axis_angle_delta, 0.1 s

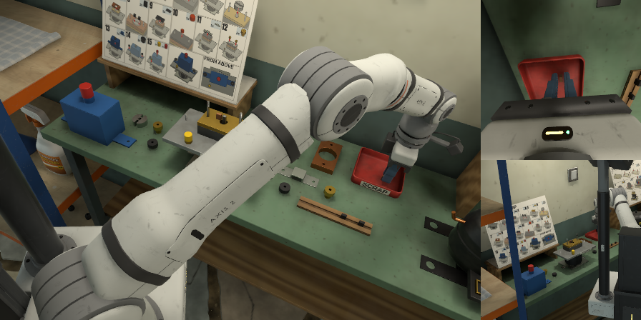R 661 342 27, 0 0 -100, -49 -87 0, 12. Base. Camera 206 -188 648, 11 68 -72, 99 -8 8

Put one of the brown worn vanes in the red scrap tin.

position: 0.0 0.0 0.0; rotation: -0.30 -0.95 -0.08 0.1; gripper: 2.0
base: 0.0 0.0 0.0
